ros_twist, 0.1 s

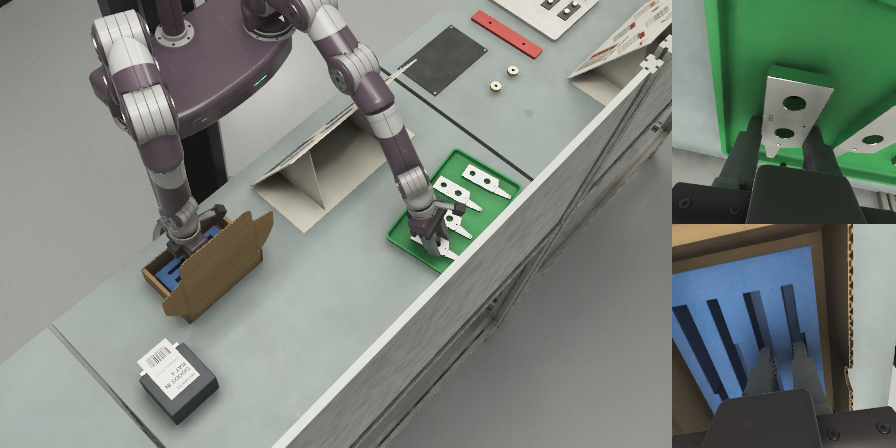R 291 -283 40, 1 0 -100, -100 -2 -1, 19. L 663 166 26, 44 11 -89, -24 97 0, 41. Base. Camera 1023 -636 1578, -32 37 -87, 71 70 4

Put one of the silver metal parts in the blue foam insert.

right_twist: {linear: {x: -0.001, y: 0.007, z: 0.144}, angular: {x: 0.01, y: -0.11, z: 0.08}}
right_gripper: {position: 0.019}
left_twist: {linear: {x: -0.035, y: -0.040, z: 0.126}, angular: {x: -0.12, y: 0.11, z: 0.35}}
left_gripper: {position: 0.030}
cmd_vel: {linear: {x: 0.000, y: 0.000}, angular: {z: 0.00}}
